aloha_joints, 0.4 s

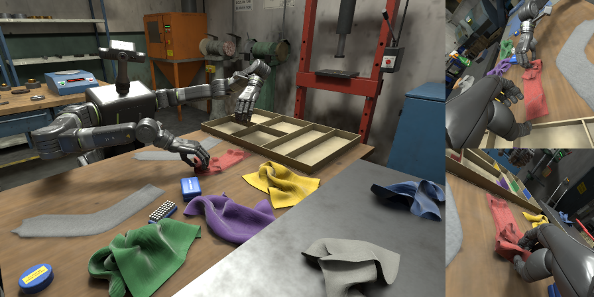R joints 114 33 -88 86 92 -40 1, 678 -23 820, 19 23 -95, 58 76 30, 8, tips 17 44 118, 21 66 124, 4 69 123, -13 70 122, -28 72 109. L joints 121 37 -72 51 119 -90 -54, 670 236 933, 4 -13 -99, -26 96 -14, 44, tips 15 -17 125, 21 -76 125, 4 -77 125, -12 -77 122, -28 -79 109. Torso joints 80. Base. Camera 1329 -550 1272, -64 65 -42, 72 70 -2
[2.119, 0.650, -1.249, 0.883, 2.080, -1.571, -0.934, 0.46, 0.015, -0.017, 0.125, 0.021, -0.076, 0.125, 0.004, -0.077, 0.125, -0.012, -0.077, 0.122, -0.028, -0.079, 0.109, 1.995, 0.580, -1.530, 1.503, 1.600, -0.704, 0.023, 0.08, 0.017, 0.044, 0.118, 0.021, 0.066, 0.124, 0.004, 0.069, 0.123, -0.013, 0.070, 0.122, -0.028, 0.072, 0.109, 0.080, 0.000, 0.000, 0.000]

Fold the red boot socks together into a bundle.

[2.119, 0.649, -1.249, 0.881, 2.080, -1.571, -0.935, 0.46, 0.015, -0.017, 0.124, 0.021, -0.076, 0.125, 0.004, -0.077, 0.125, -0.012, -0.077, 0.122, -0.028, -0.079, 0.109, 1.977, 0.584, -1.523, 1.509, 1.586, -0.666, 0.025, 0.00, 0.018, 0.057, 0.114, 0.020, 0.052, 0.120, 0.005, 0.060, 0.122, -0.013, 0.063, 0.122, -0.028, 0.064, 0.109, 0.080, 0.000, 0.000, 0.000]
